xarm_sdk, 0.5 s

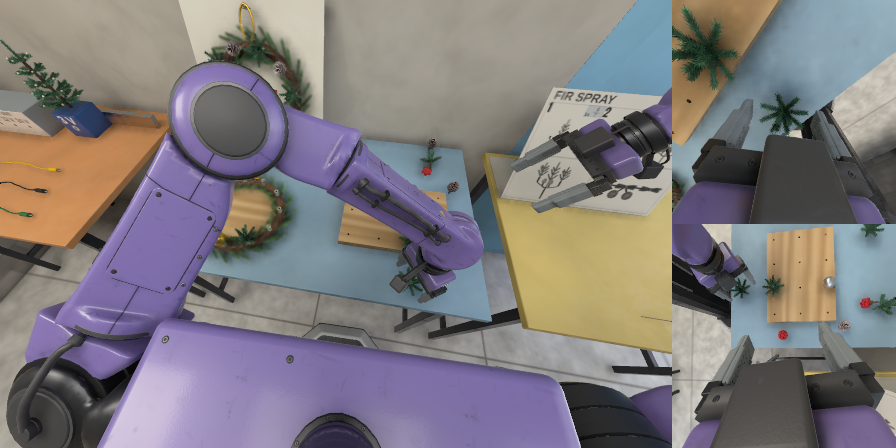R 458 -330 235, -6 57 -82, 99 11 0, 94. L 303 -153 44, 0 0 -100, -86 -51 0, 84. Base. Camera 117 8 571, 51 7 -86, 13 -99 0
right.set_servo_cartesian([458.4, -330.3, 234.5, -179.9, -35.1, 96.3])
right.set_gripper_position(850)
left.set_servo_cartesian([302.8, -152.8, 44.4, -180.0, 0.1, -59.5])
left.set_gripper_position(761)
base.move(0.0, 0.0, 0.0)

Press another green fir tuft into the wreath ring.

right.set_servo_cartesian([458.5, -329.9, 234.7, -179.9, -35.1, 96.3])
left.set_servo_cartesian([302.6, -152.2, 37.4, -179.9, -0.1, -59.8])
